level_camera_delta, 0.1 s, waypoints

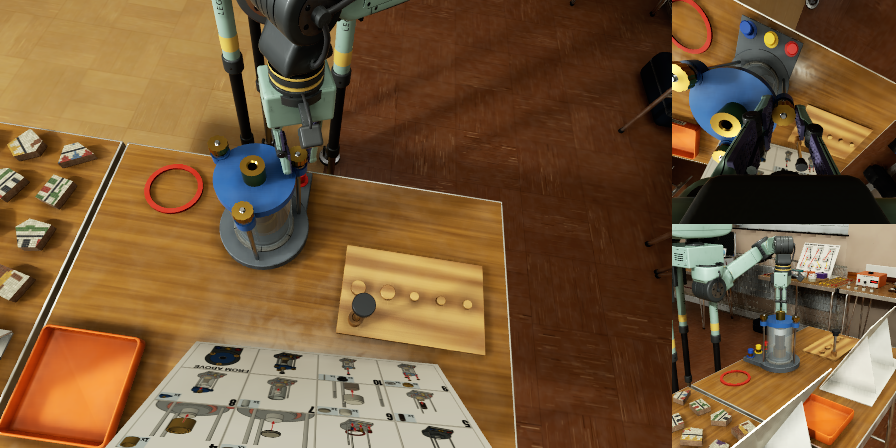R -18 473 337, 0 100 -1, 97 0 25, 27. Base. Camera 1457, 7 90 42, 100 -8 0

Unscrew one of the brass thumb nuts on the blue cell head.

R500498502501432501490 B500500500
